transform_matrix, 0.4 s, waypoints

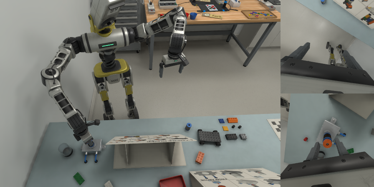R 592 -240 113, 1 0 -100, 91 40 1, 51. L 446 300 344, 0 0 -100, 0 -100 0, 110. Base. Camera 1018 -55 958, -61 18 -77, 30 95 -1
right matrix: -0.404 0.915 0.006 0.592 0.915 0.405 -0.001 -0.240 -0.003 0.006 -1.000 0.113; gripper: 0.051
left matrix: 1.000 0.000 0.001 0.446 0.000 -1.000 0.000 0.300 0.001 0.000 -1.000 0.344; gripper: 0.110
base: 0.000 0.000 0.000

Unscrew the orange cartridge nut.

right matrix: -0.131 0.991 0.006 0.592 0.991 0.131 -0.001 -0.240 -0.002 0.006 -1.000 0.113; gripper: 0.020
